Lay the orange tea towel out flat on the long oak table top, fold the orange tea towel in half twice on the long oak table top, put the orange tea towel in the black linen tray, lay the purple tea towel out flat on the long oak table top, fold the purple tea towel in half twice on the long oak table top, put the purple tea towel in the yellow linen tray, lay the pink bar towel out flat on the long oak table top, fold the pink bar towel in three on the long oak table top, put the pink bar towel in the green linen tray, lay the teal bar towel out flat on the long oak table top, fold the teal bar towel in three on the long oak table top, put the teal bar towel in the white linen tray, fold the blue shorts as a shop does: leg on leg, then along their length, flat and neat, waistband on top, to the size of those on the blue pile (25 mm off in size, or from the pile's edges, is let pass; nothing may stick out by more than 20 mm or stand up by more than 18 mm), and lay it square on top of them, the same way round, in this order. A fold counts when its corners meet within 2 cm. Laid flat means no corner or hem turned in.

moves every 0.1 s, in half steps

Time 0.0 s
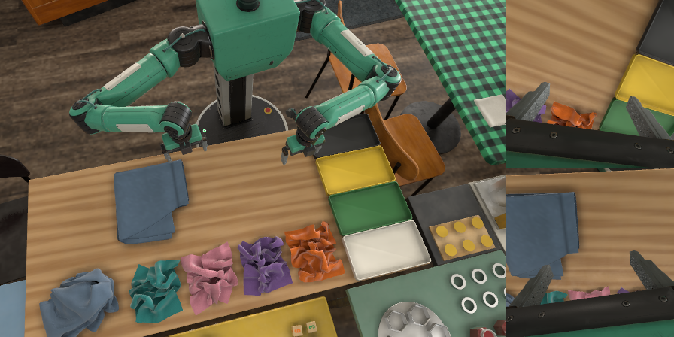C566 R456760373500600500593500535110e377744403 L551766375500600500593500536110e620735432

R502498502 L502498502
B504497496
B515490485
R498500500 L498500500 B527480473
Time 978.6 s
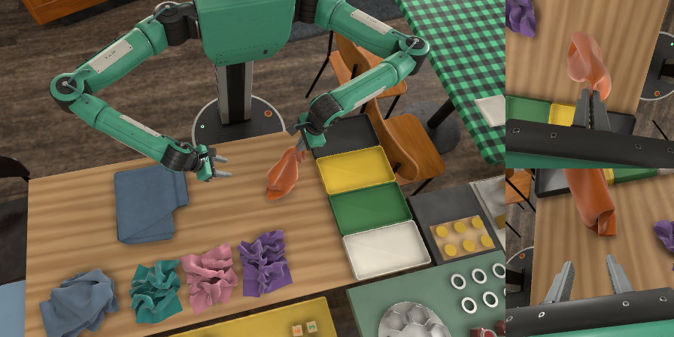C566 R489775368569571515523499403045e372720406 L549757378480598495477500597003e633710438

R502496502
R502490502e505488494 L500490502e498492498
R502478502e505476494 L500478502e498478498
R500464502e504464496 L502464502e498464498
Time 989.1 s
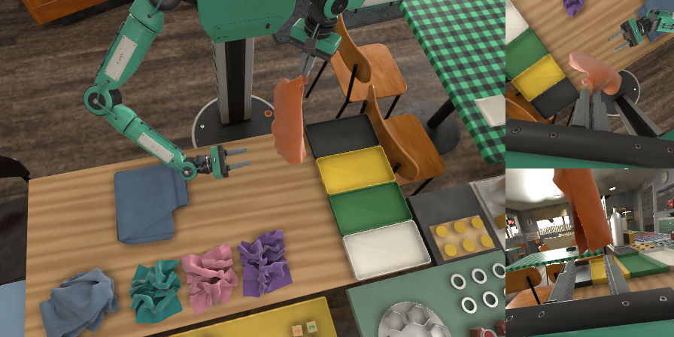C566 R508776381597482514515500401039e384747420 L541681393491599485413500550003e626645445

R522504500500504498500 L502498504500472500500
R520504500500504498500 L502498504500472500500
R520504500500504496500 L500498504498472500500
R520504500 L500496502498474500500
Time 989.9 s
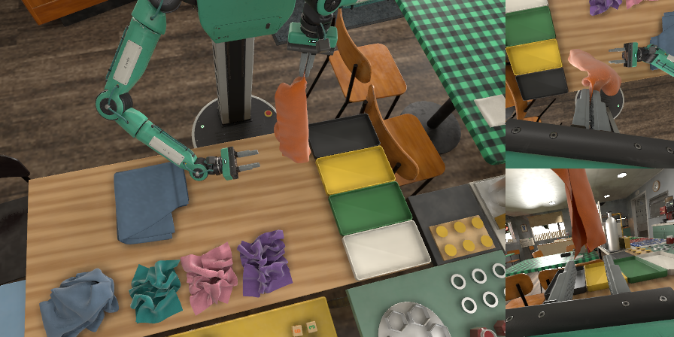C566 R517779380597478510510500401039e391753420 L541681393498599483401500510003e624640447

R520502502500504498500 L502496504500472500500
R520504502500504496500 L502496504500472500500
R520502500 L502498504500472500500e490484503
R520504500500502496500 L502500502500472500500
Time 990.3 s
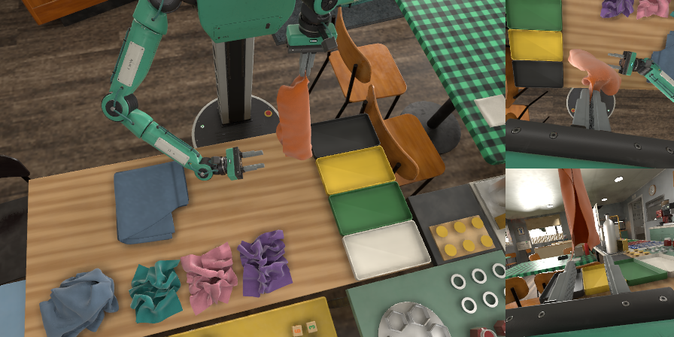C566 R521780379597475507508500400039e395757421 L542681394502599483401500489003e622637447

R518504500500504496500 L500498502500474500500
R512502503 L500498504500484500500
R504500502
hold
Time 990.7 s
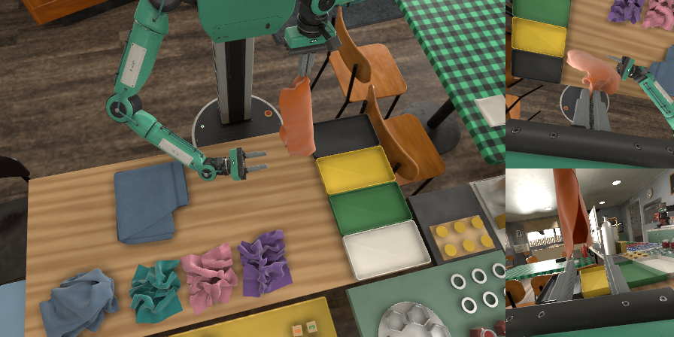C566 R524781379596474506506500400039e398759421 L542681394504599484403500477003e621635448

hold
hold
hold
hold
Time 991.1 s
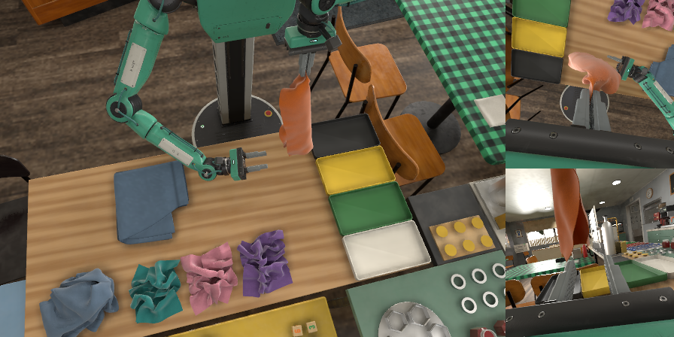C566 R524781379596474506506500400039e398759421 L542681394504599483403500477003e621635448

hold
hold
hold
hold
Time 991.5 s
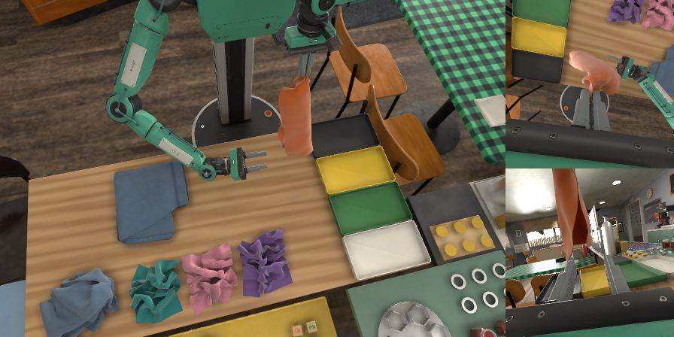C566 R524781379596474506506500400039e398759421 L542681394504599483403500477003e621635448

hold
hold
hold
hold
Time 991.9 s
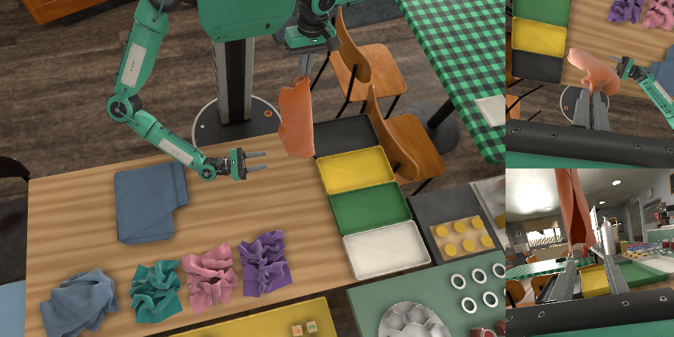C566 R524781379596474506506500400039e398759421 L542681394504599484403500477003e621635448

hold
hold
hold
hold
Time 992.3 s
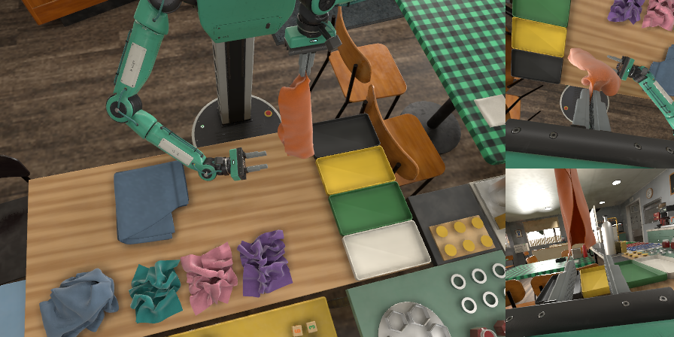C566 R524781379596474506506500400039e398759421 L542681394504599483403500477003e621635448

hold
hold
hold
hold
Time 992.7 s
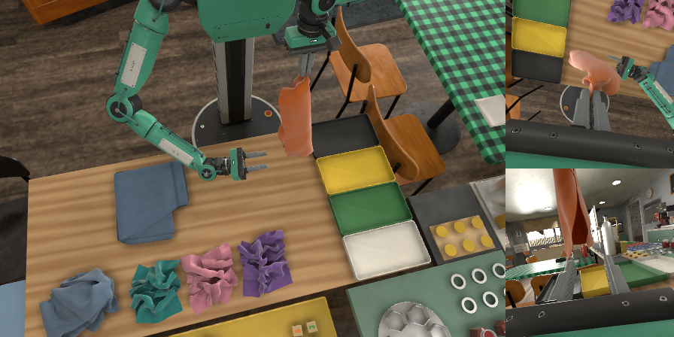C566 R524781379596474506506500400039e398759421 L542681394504599483403500477003e621635448

hold
hold
hold
hold
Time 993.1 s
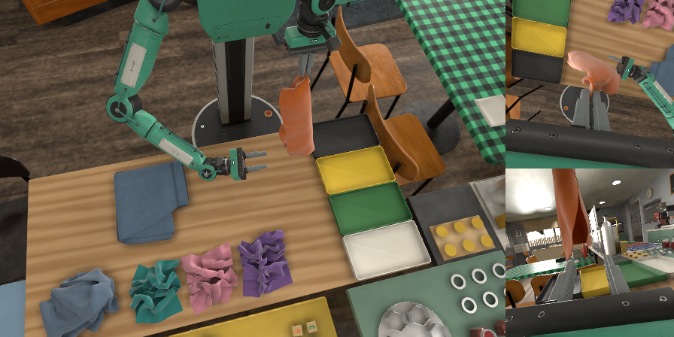C566 R524781379596474506506500400039e398759421 L542681394504599483403500477003e621635448

hold
hold
hold
hold
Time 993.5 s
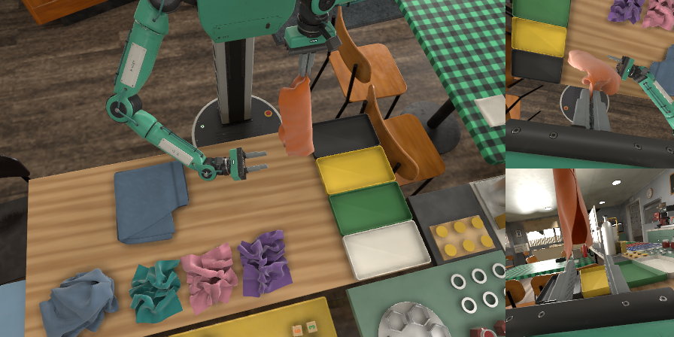C566 R524781379596474506506500400039e398759421 L542681394504599483403500477003e621635448

hold
hold
hold
hold
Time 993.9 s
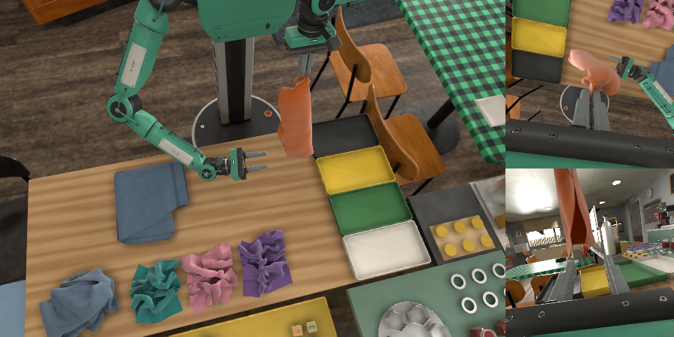C566 R524781379596474506506500400039e398759421 L542681394504599483403500477003e621635448

hold
hold
hold
hold
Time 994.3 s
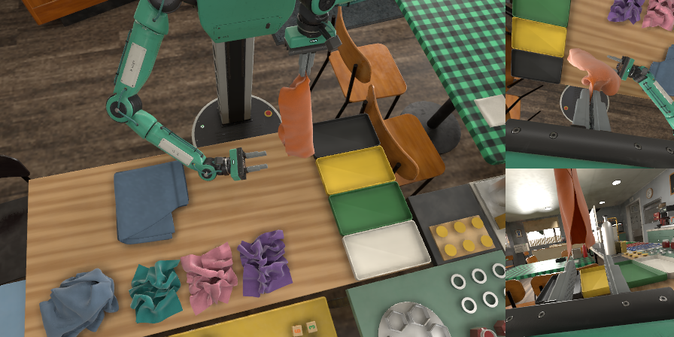C566 R524781379596474506506500400039e398759421 L542681394504599483403500477003e621635448

hold
hold
hold
hold
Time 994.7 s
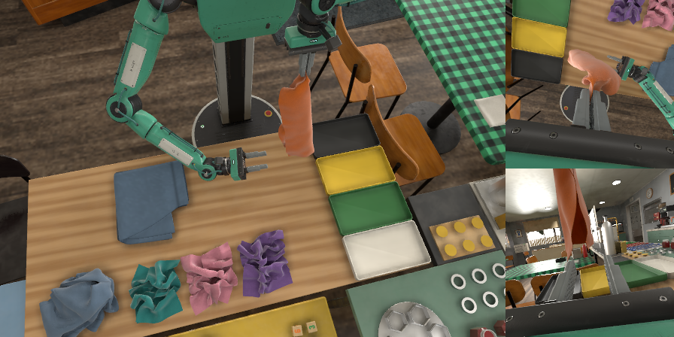C566 R524781379596474506506500400039e398759421 L542681394504599483403500477003e621635448

hold
hold
hold
R520494504
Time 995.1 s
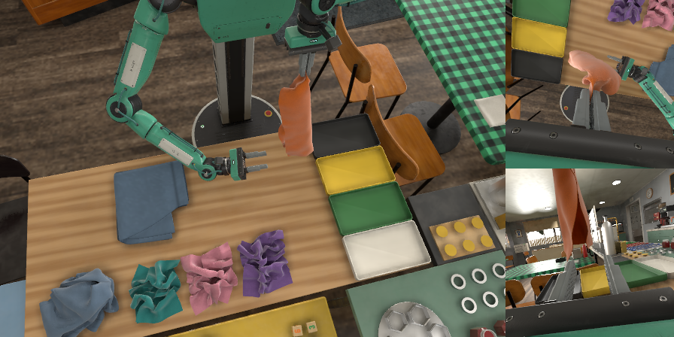C566 R524781379596474506506500400039e398759421 L542681394504599483403500477003e621635448

R539490508
R549486511e530506485
R547486511
R549486511
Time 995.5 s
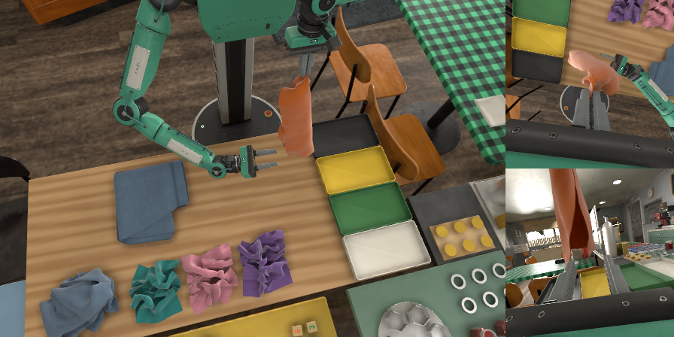C566 R534778381596474506506500400039e403760419 L542681394504599484403500477003e621635448

R545486510 L500498502
R527490507
hold
R500500502
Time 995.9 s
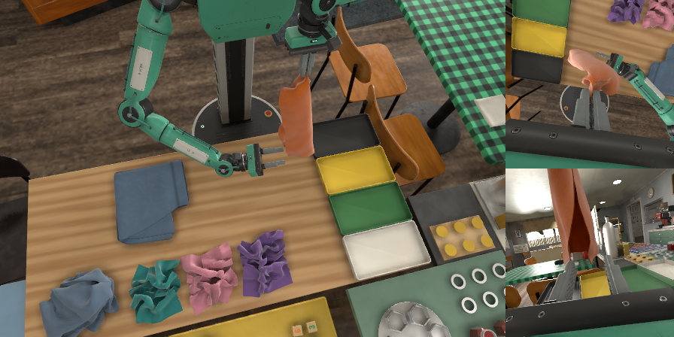C566 R539777382596474506506500400039e407762418 L542681394504599483403500477003e621635448

hold
hold
hold
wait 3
R514494503
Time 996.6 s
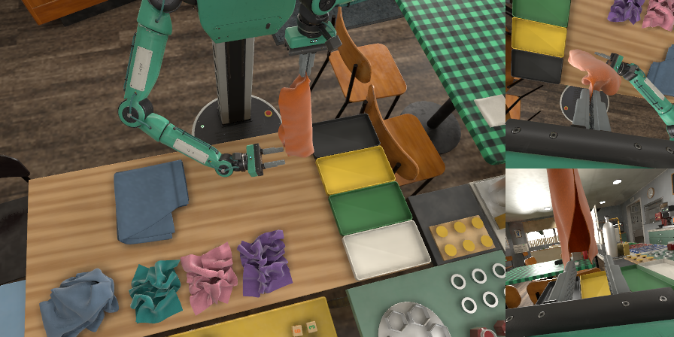C566 R539777382596474506506500400039e407762418 L542681394504599483403500477003e621635448

R528492503
R534490503
R532492503
R534492503
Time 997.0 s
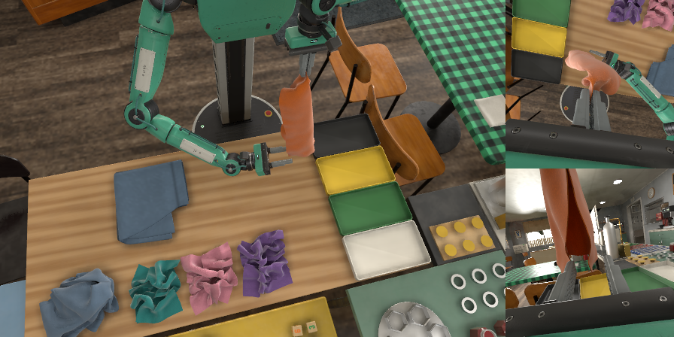C566 R546776382596474506506500400039e412763417 L542681394504599484403500477003e621635448

R532494503
R520494502
hold
hold
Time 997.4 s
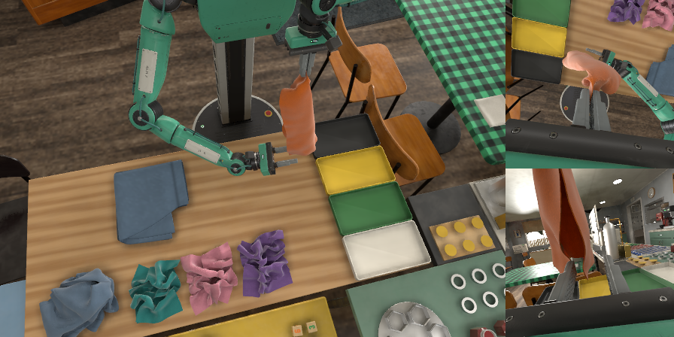C566 R550775382596474506506500400039e416764416 L542681394504599483403500477003e621635448

hold
hold
hold
hold
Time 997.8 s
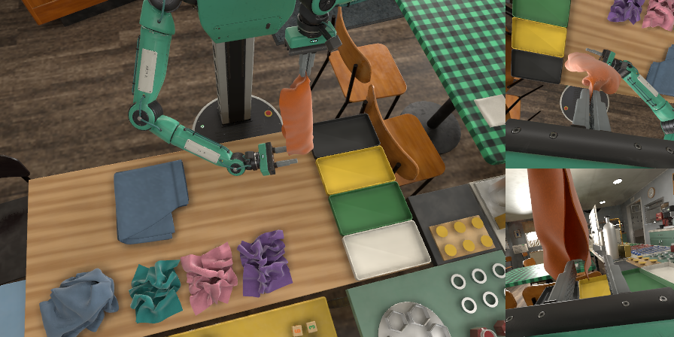C566 R550775382596474506506500400039e416764416 L542681394504599483403500477003e621635448

hold
hold
R500498504500500500497
hold
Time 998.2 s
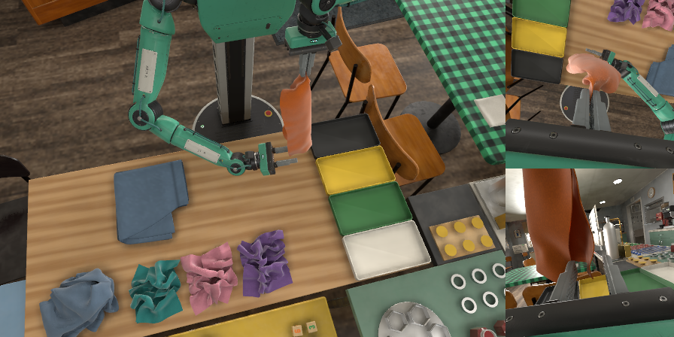C566 R550775382596474506506500400036e416764416 L542681394504599483403500477003e621635448

R500498502500500500497
hold
R500498502500500500497
hold
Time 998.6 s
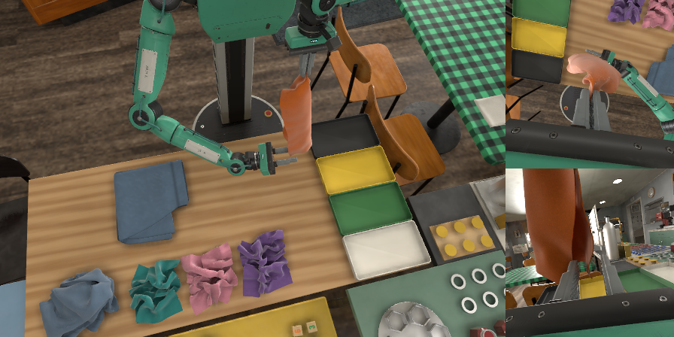C566 R550775382596474506506500400031e416764416 L542681394504599483403500477003e621635448

R500498502500500500497
hold
R500498502500500500497
hold
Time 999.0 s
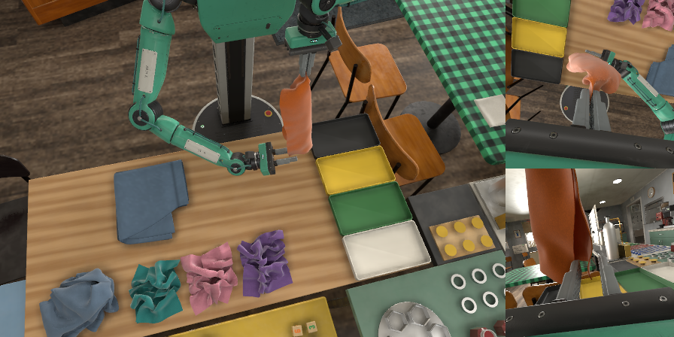C566 R550775382596474506506500400025e416764416 L542681394504599483403500477003e621635448

R500498502500500500497
hold
R498498502500500500497
hold
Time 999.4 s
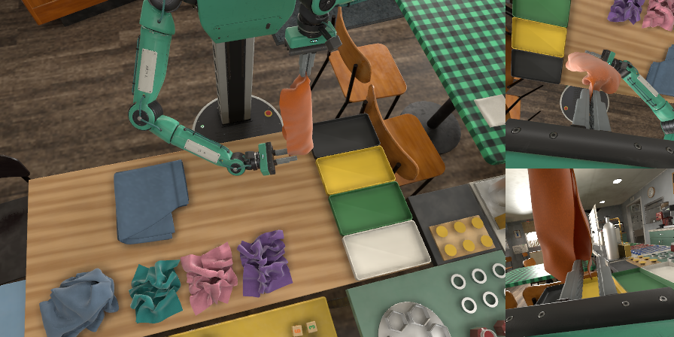C566 R550775382596474506506501400019e416764416 L542681394504599483403500477003e621635448

R500498502498500500497
hold
R500498502500500500497
hold
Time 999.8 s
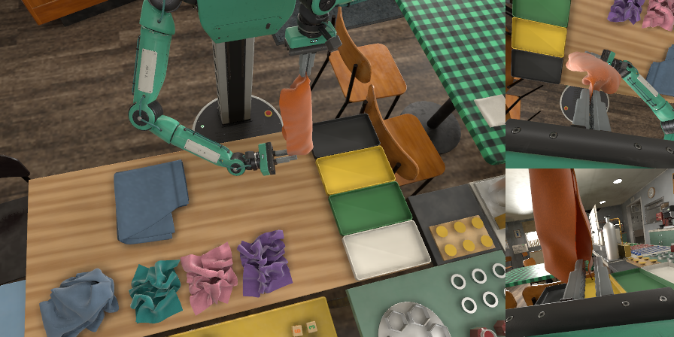C566 R550775382596474506506500400013e416764416 L542681394504599483403500477003e621635448

R500498502500500500497
hold
R500498502500500500497
hold
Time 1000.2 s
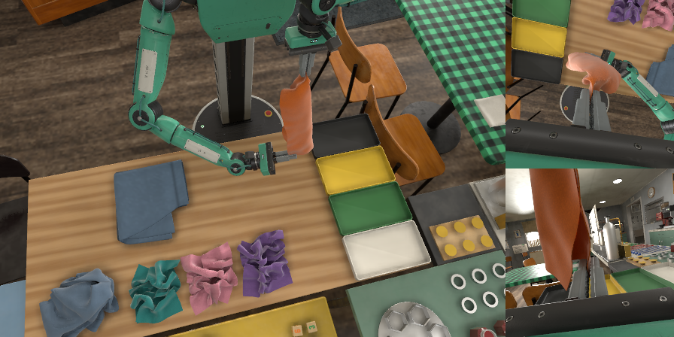C566 R550775382596474506506500400004e416764416 L542681394504599483403500477003e621635448

R498498504500500500497
hold
hold
hold
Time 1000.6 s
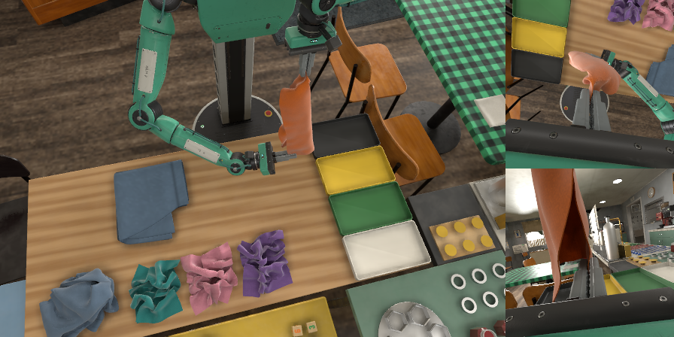C566 R550775382596474506506500400002e415764417 L542681394504599483403500477003e621635448

hold
R500498502500500500508
hold
R500498502500500500504
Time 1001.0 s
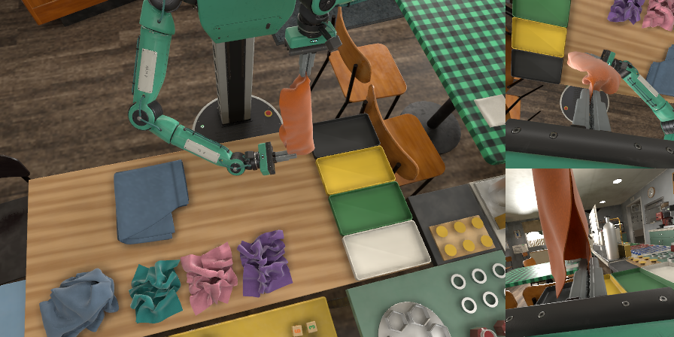C566 R550775382596474506506500400002e415764417 L542681394504599483403500477003e621635448

hold
hold
hold
hold
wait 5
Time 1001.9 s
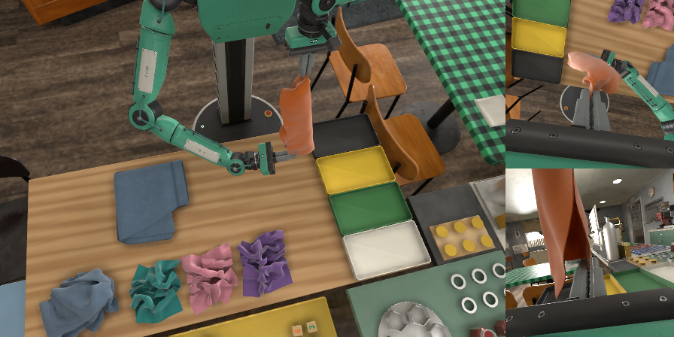C566 R550775382596474506506500400002e415764416 L542681394504599483403500477003e621635448

hold
R490484503497496506500e484474478 L510514505500514504500
R481470506497494514500 L519530508499528508500
R475464506498492516500 L525536511499534508500
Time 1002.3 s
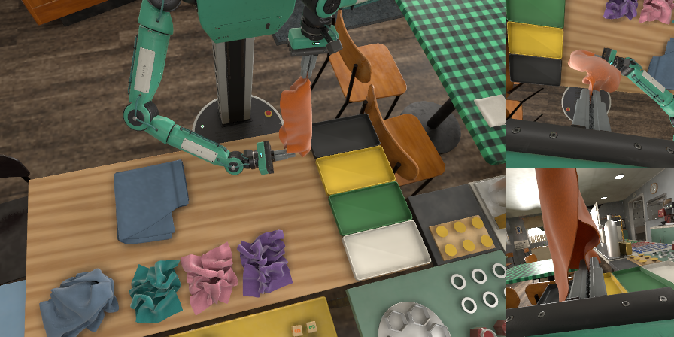C566 R548772382597479508508500400002e412759413 L544684394499599483401497487003e625639449

R475464508498492516500 L527536511501536508500
R473464505496492516500 L525536511501536508500
R473466505496492516500 L521536508501536508500
R473466505499490514500 L521534508501536508500
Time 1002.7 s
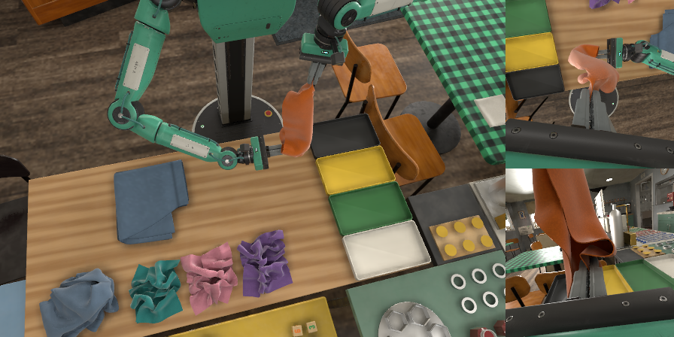C566 R543765383599490513513499401002e403747406 L549692395489598485401491514003e634649451

R473464507498490516500 L523534508501536508500
R475462508496492516500 L525534509499534510500
R475462508496492516500 L525534509499534510500e530542519
R475464508497492514500 L525534511501536508500
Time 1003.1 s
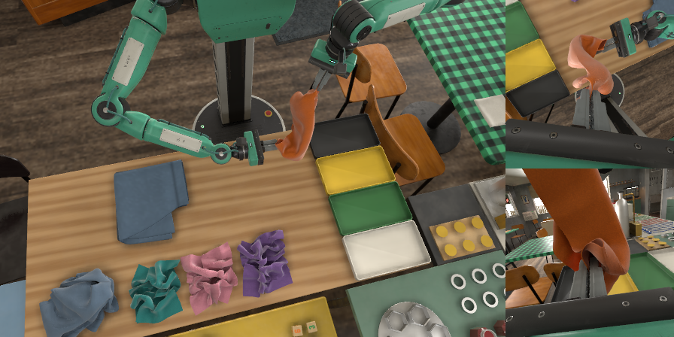C566 R537757384598502520520500402002e397733400 L555700397479597490409485539003e642659455

R475464506496492516500 L525534511501536508500
R479462506496494518500 L525534511493532507500
R481460506496496520500e488410475 L525536511487528509500
R485460507496498520500e492408475 L525536513485526509500
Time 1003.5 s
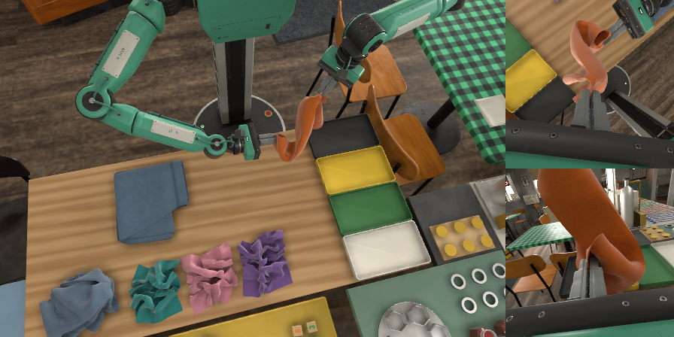C566 R532750385596515523523500403002e393716395 L560708398471595492422482560003e648668461

R485460505496500520500e496406480 L525536514485528509500
R485460505494500520500 L523536512485528511500
R483456504494500520500 L523536508483526510500
R483460506496498520500 L523538510485526509500
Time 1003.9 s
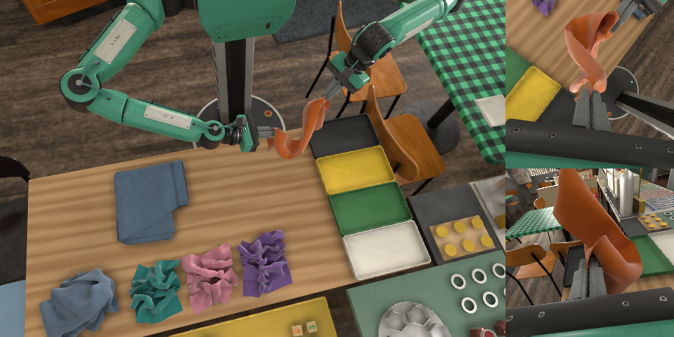C566 R529741386593529522523500403002e392695392 L565716400462592488438485577003e654677470

R481460504496498520500 L525536513485526509500
R481462504494500520500 L525534513485528509500
R481460506494500520500 L525534513483528510500
R481460506496498520500 L523536512483528510500
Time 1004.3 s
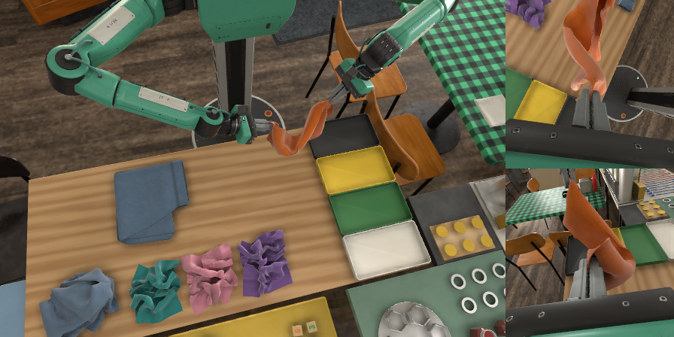C566 R525733386588543521523500403002e392675393 L571724402453587486456491589003e658685479

R483460506496498520500 L525538513485526509500
R483460504494500520500 L525536511485526509500
R483464504494500520500 L523534510485526509500
R490478503 L515520508491516505500
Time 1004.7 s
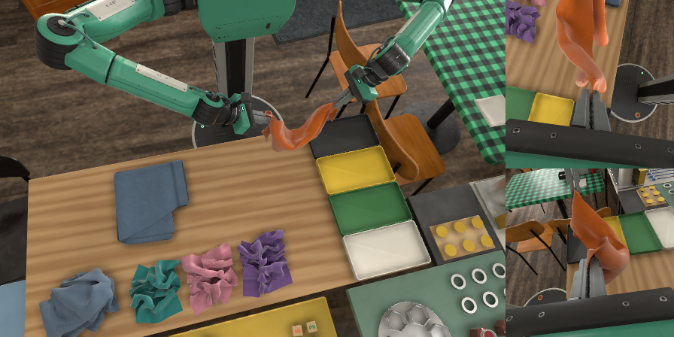C566 R522725387581556519523500403002e395655397 L576733404445582486475499597003e660690488

R496490502500500504500
hold
hold
hold
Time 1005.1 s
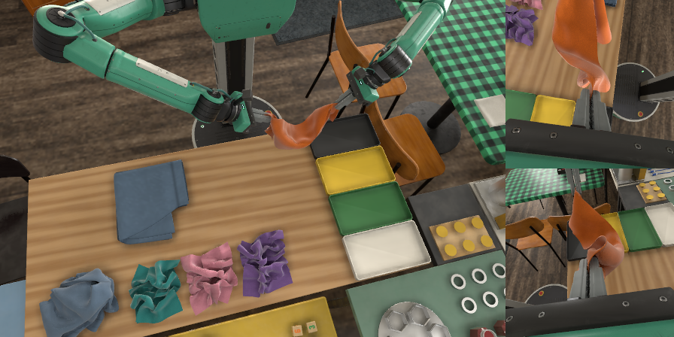C566 R522724387580557519523500403002e396653397 L577733404444582487477500597003e661691489

R498498504
R497498506e504496500 L498498504
L496498504
hold
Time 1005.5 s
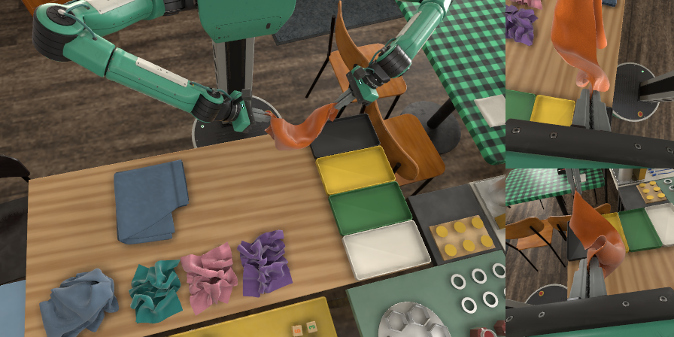C566 R522724387580557519523500403002e396652398 L577733405444582487477500597003e661691489

hold
hold
hold
hold
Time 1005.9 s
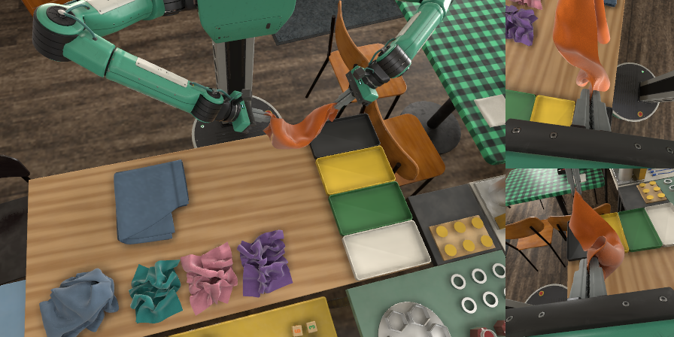C566 R522724387580557519523500403002e396652398 L577733405444582487477500597003e661691489

L498498502500500500539
hold
hold
hold
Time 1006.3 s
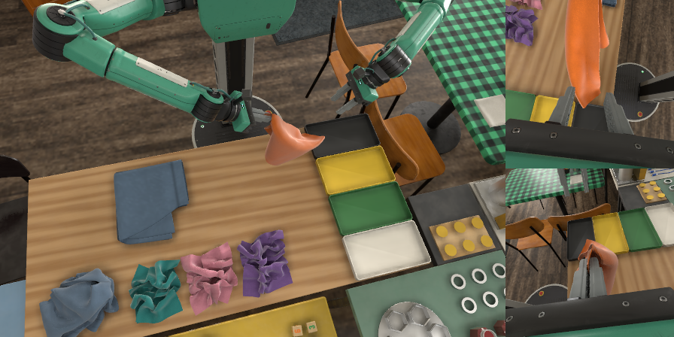C566 R522724387580557519523500403002e396652398 L577733404444582487477500597042e661691488

hold
hold
hold
hold
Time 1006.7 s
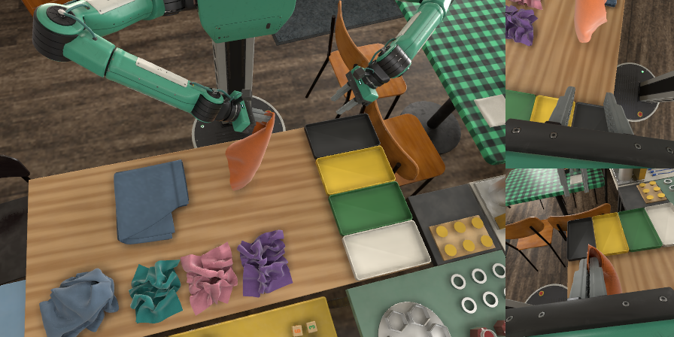C566 R522724387580557519523500403002e396652398 L577733405444582487477500597042e661691488

hold
hold
hold
hold
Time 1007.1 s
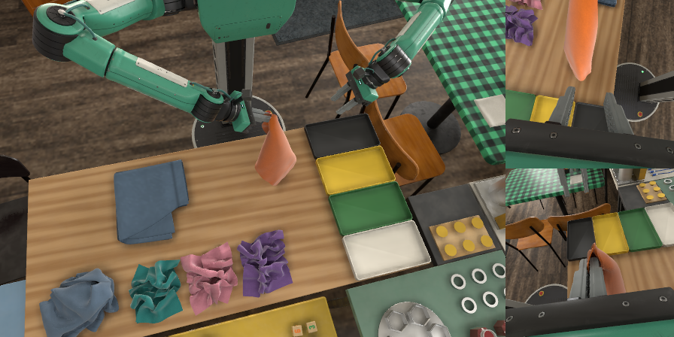C566 R522724387580557519523500403002e396652398 L577733405444582487477500597042e661691488

R493480505495488508500 L502512504497500512500
R489462507490476515500 L504526504494500522500
R493454509488472519500 L507534507493500527500e505518533
R495456510490472521500 L507532507493500527500
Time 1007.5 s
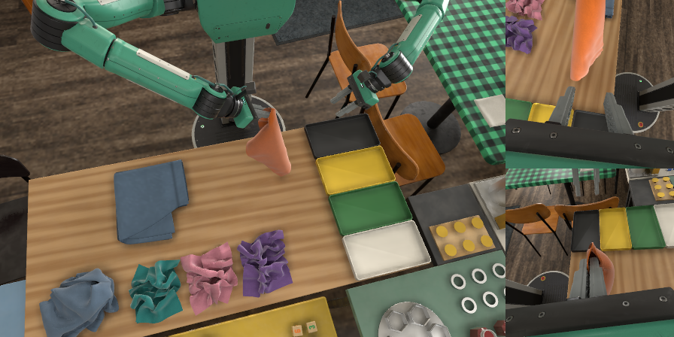C566 R520718388571565526536498407002e400644400 L577738405434573485477499597042e661694494

R493456507490472521500 L508532505493500527500
R491456505490472519500 L508530503493500527500
R491456505490472519500 L508530503493500527500
R491456507490472519500e541460510 L508528503491500527500
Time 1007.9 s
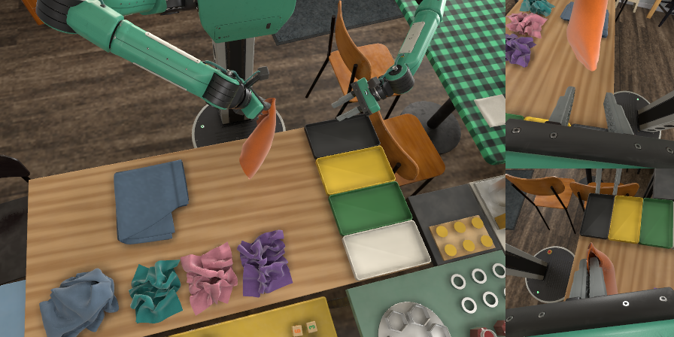C566 R519709389554577534555498416002e407634403 L580745405420557482477499597042e662698499

R491456507488472519500e543462512 L508528505493500527500
R491456507488472517500e539468510 L506528505493500525500
R494460503489472513500e538476506 L496530502493500525500
R498462502487470509500 L482532496494500523500
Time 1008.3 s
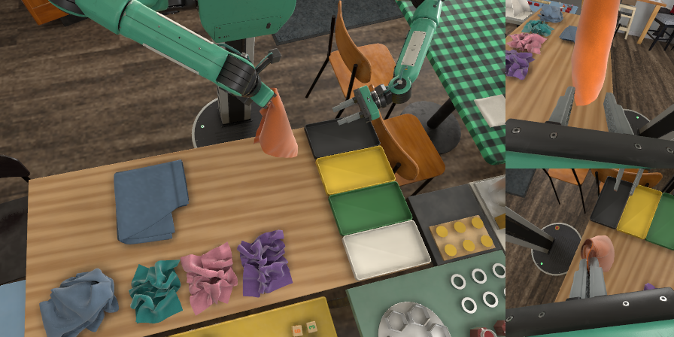C566 R518700390537586536571499430002e415627405 L581752406411539479477500597042e661703501

R498464502485468507500 L474534495494500522500
R496464502485468507500 L476530496494498522500
R496464502487470507500 L476530498494498522500
R500464502485470507500 L476530500494500523500
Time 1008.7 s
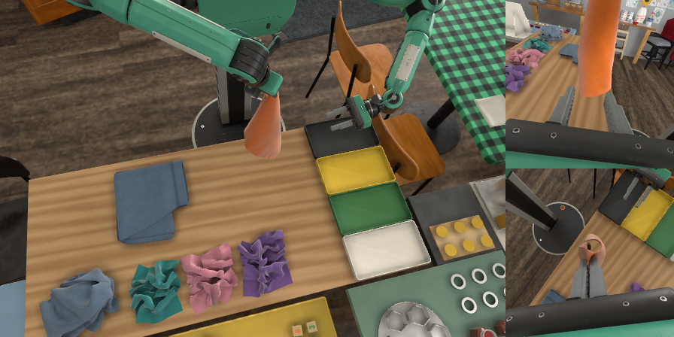C566 R518692390524591534586497448002e420623407 L576759405405523477477500597042e660712498

R500464502485470507500e533482509 L476530500496500524500
R498464500485470509500 L478530498496500522500
R498464502485470509500 L478528496494500522500
R498464502487468507500 L476530498494500522500
